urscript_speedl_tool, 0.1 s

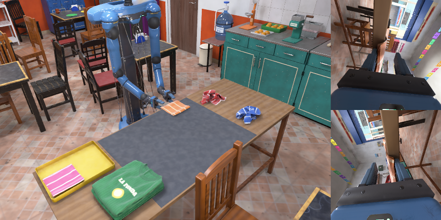R -62 1170 1808, 77 0 -64, 0 100 0, 50. L 32 1171 1889, 50 0 -86, 0 -100 0, 50. Base. Camera 1981, -2 56 83, 100 3 0

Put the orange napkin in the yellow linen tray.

speedl(in_tool([0.000, -0.012, -0.002, 0.00, 0.00, 0.00]), a=5) # right
rq_move(131) # right
speedl(in_tool([0.000, 0.012, 0.000, 0.00, 0.00, 0.00]), a=5) # left
rq_move(131) # left
set_base([0.000, 0.000, 0.00])
